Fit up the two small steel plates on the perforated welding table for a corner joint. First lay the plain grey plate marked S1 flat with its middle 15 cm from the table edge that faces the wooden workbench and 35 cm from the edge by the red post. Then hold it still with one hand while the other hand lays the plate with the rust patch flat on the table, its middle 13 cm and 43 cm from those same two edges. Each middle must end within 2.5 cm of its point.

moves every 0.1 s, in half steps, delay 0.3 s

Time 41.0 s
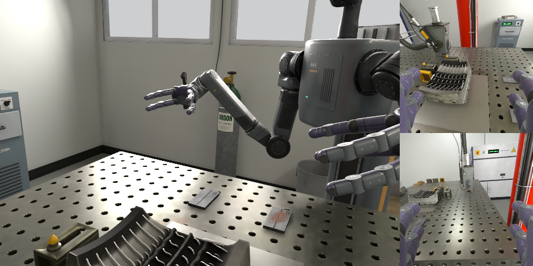C515 R472550524459514410409505542151t522413676i522587676m478587676r478413676e590599569 L551538360409535524528508596151t522588676i522412676m478412676r478588676e687560402

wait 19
R500494500 L500494500
R500482500e500482500 L500480500e500482500
R500464500e500464500 L500464500e500464500
R502452501e499456502 L502452501e500456500
R502450501e496458502 L502450501e500456497
R500454500e497458500 L499454502e500458497
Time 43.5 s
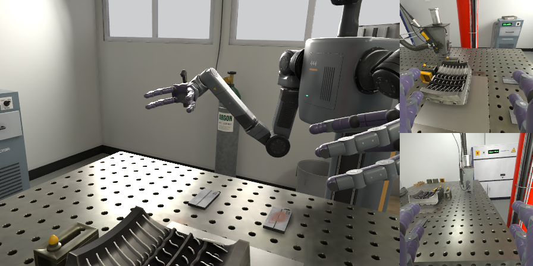C515 R472547524459514410409505542151t522413676i522587676m478587676r478413676e589598569 L551534360409535524528508596151t522588676i522412676m478412676r478588676e687558402

R498458499e500458500 L499460502e500458500
R500464500e504458498 L500466500e500460503
R502476501e508464496 L500478500e502468504
L500492500
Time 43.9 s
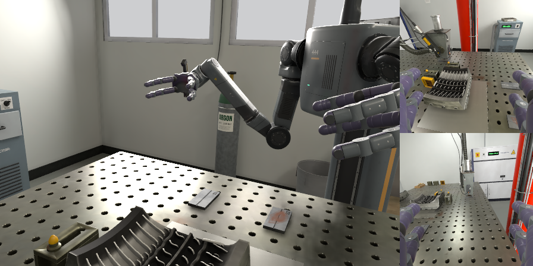C515 R472537524459514410409505542151t522413676i522587676m478587676r478413676e589589569 L551524360409535524528508596151t522588676i522412676m478412676r478588676e687548401

hold
R497502500
hold
hold
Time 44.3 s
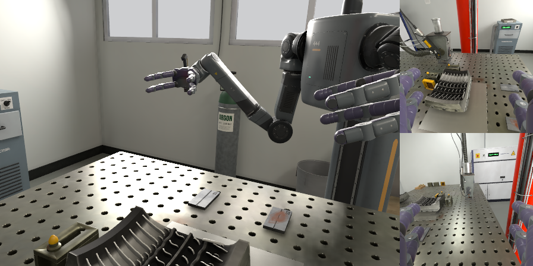C515 R472533524459514410409505542151t522413676i522587676m478587676r478413676e590582568 L551520360409535524528508596151t522588676i522412676m478412676r478588676e687542402

R506508484503500500500t500507500i500493500m500493500r500507500 Lt500492500i500508500m500508500r500492500
R511520462507500498500t500512500i500488500m500488500r500512500 Lt500488500i500512500m500512500r500488500
R515532445509500495500t500511500i500489500m500489500r500511500 Lt500489500i500511500m500512500r500488500
R519538433512500495500t500508499i500489499m500489499r500510499 Lt500492500i500511500m500511500r500489500
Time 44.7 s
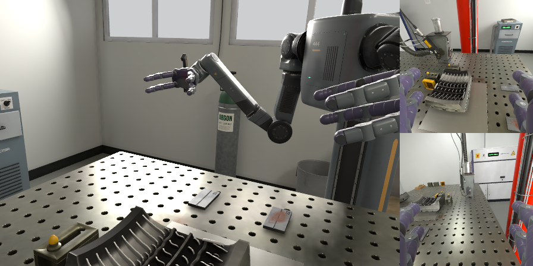C515 R472533524459514410409505542151t522413676i522587676m478587676r478413676e590582569 L551520360409535524528508596151t522588676i522412676m478412676r478588676e687542402

R522544423515500494500t500506500i500489500m500489500r500511500 Lt500494500i500511500m500511500r500489500
R526548415515502494500t500505500i500489500m500489500r500511500 Lt500495500i500511500m500511500r500489500
R527552411515502494500t500506500i500488500m500488500r500512500e531500481 Lt500494500i500511500m500511500r500489500
R527552411516500493500t500507500i500489500m500489500r500511500e522500479 Lt500493500i500511500m500511500r500489500
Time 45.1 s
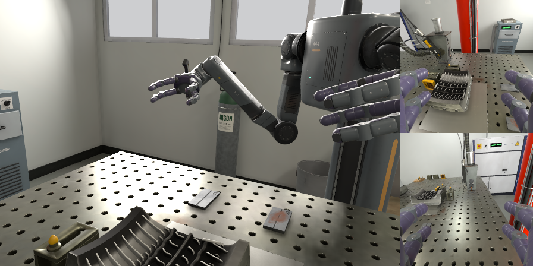C515 R475540513459521411409504542129t522426676i522574676m478574676r478426676e594582568 L551520360409535524528508596129t522574676i522426676m478426676r478574676e687542402

R528552412516500493500t500508500i500489500m500489500r500511500 Lt500492500i500511500m500511500r500489500
R528550412516500493500t500509500i500488500m500488500r500512500 Lt500492500i500511500m500511500r500489500
R531546409519500492500t500509500i500488498m500488498r500512499 Lt500491500i500512499m500512499r500488499
R532540407519500492500t500509500i500488493m500488493r500512493 Lt500491500i500512494m500512493r500488493
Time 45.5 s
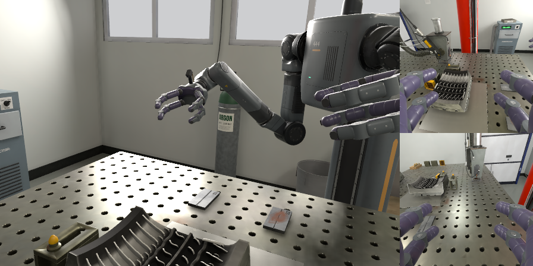C515 R481553491460535415410503543104t522435676i522558676m478558676r478442676e600582565 L551520360409535524528508596104t522565676i522442676m478442676r478558676e687542402

R534534406519500492500t500509500i500489487m500489487r500512487 Lt500491500i500512488m500512487r500488487
R536530403519500492500t500509500i500495492m500495492r500505492 Lt500491500i500506492m500506492r500494492
R538530404519500492500t500511492i500497493m500497493r500503493 Lt500489493i500503492m500503493r500497493
R538534407519500492500t500512487e479496469 Lt500488488i500501496
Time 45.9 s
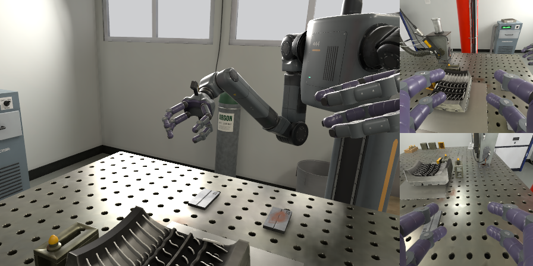C515 R489563471463548421410502544077t522446676i522542672m478542672r478457672e602582560 L551520360409535524528508596078t522554676i522457673m478457672r478543672e687542402

R537544411518500491500t500506498i500494497m500494497r500506497e469498485 Lt500493496i500506496m500505496r500495496
R533554419516500493500t500511503i500484495m500484495r500516495e471498484 Lt500489501i500516494m500516494r500484494
R528556432515500494500t500500498i500501500m500501500r500499500e468498497 Lt500500498i500499500m500499500r500501500
R525554445512500495500t500504494i500498499m500498499r500502499e472498503 Lt500496496i500502500m500502500r500498500
